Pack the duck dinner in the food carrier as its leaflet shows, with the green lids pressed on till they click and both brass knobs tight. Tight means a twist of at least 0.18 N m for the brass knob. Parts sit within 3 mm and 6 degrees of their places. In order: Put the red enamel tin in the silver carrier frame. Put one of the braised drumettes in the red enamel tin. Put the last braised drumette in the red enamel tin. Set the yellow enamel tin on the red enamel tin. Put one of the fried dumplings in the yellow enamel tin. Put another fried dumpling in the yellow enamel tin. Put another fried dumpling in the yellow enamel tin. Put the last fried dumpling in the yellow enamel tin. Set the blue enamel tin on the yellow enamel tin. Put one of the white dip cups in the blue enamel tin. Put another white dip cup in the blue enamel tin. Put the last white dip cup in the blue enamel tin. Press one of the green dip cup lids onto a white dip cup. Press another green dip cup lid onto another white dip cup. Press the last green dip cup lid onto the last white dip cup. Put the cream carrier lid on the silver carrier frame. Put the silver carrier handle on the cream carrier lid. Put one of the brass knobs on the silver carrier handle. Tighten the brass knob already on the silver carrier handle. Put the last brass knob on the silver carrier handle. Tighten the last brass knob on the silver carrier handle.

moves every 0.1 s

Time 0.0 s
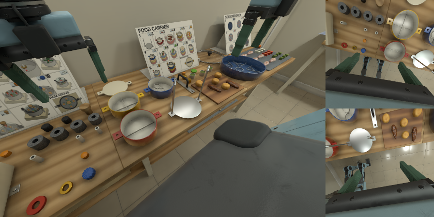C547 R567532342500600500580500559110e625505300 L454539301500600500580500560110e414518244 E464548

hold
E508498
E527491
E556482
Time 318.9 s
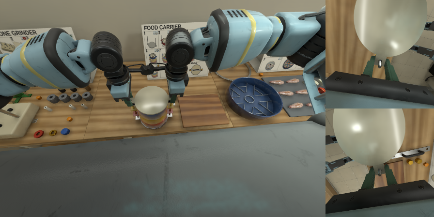C560 R513596318499600500491500600028e589530311 L468596314500600500510500400028e396546288 E494560

hold
hold
R500501500500500500515 L500500500500500500515
hold
hold
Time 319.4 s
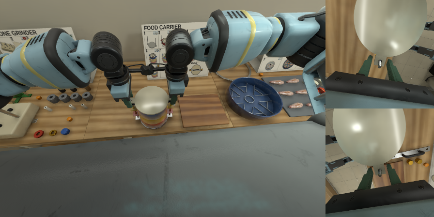C560 R513596318499600500491500600043e589530311 L468596314500600500509500400043e396546288 E494560

hold
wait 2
R500499500
R500497500e499494499 L500497500
R500493501 L500494500
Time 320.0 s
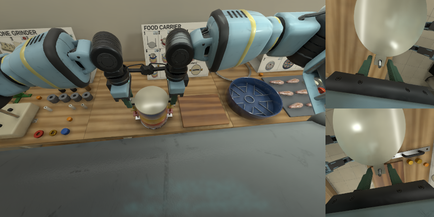C560 R513596318499600500491500600043e589530311 L468596314500600500510500400043e396546288 E494560

R500488501 L499489500
R500486500 L499486500
R499482500 L499483501
R499482500 L500483500
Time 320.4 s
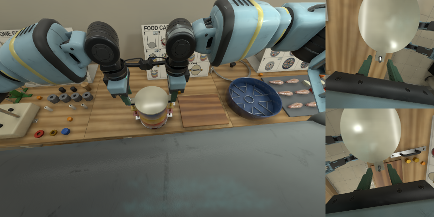C560 R513590319499600500491500600043e589527311 L468590314500600500510500400043e396543288 E494560

R499482500 L500484500
R500485500 L500487501
R500492499 L500492501
hold
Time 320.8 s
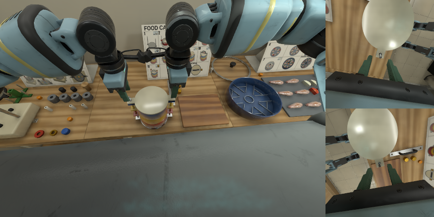C560 R512584318499600500491500600043e589524310 L468585315500600500510500400043e396541288 E494560

hold
R500500501 L499500500
R501500504500497500500 L494500500500498500500
R503500509500494500500 L487499500500495500500
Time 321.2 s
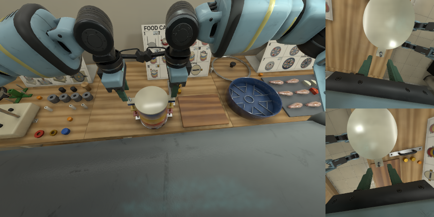C560 R512584319499600500489500599043e589524310 L467584315500600500511500401043e395540288 E494560

R505500514500490500500 L479498500500491500500
R506500517501486500500 L474497501500489500500e480496486
R505501519501483500500e501501500 L473497501500487500500
R505502519500482499500 L474497500500486500500
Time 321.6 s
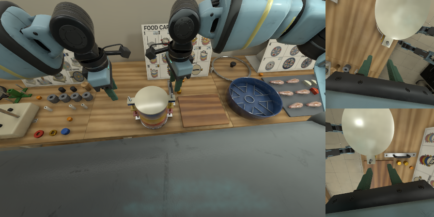C560 R515584327499600500467500594043e590525310 L456583315500600500529500404043e388539282 E494560

R503503519500482499500 L478498499500486500500
R501506518500482500500 L483500499500486500500
R500506519500482501500 L485499500500486500500
R500506519501482500500 L486499500500486500500
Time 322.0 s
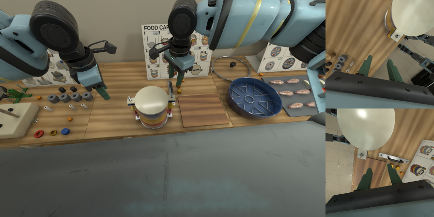C560 R515586335499600500443500582043e589528311 L448582314500600500548500412043e382539277 E494560

R500506519501482500500 L486500500500486500500
R501505519500482500500 L486501500500486500500
R501504518500482500500 L486500499499486500500
R501505517500482500500e494502502 L486499499499486500500
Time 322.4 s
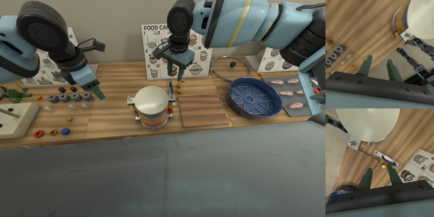C560 R516588342500600500425500566043e587530312 L443583314500600500564500423043e378539273 E494560

R501505517500482500500e494501502 L485499499500485500500
R501506517501482500500 L486500500500486500500
R502506517501482500500 L486500500500486500500e493496490
R502506517500482500504 L486499500500486500500
